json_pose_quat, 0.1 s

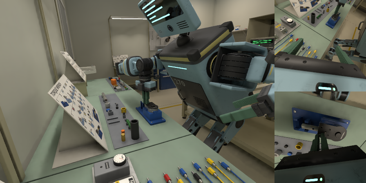R 347 -42 83, 0 -1 -100, -42 91 -1, 7. L 274 405 195, 34 -75 -58, -91 -41 0, 110. Base. Camera 631 651 368, -31 -91 -28, -94 34 -6
{"right": {"position": [0.347, -0.042, 0.083], "rotation": [0.002, 0.214, -0.977, 0.005], "gripper": 0.007}, "left": {"position": [0.274, 0.405, 0.195], "rotation": [0.249, 0.744, -0.484, 0.388], "gripper": 0.110}, "base": [0.000, 0.000, 0.000]}

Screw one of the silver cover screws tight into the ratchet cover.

{"right": {"position": [0.347, -0.044, 0.083], "rotation": [-0.001, 0.019, -1.000, 0.007], "gripper": 0.000}, "left": {"position": [0.274, 0.406, 0.195]}}
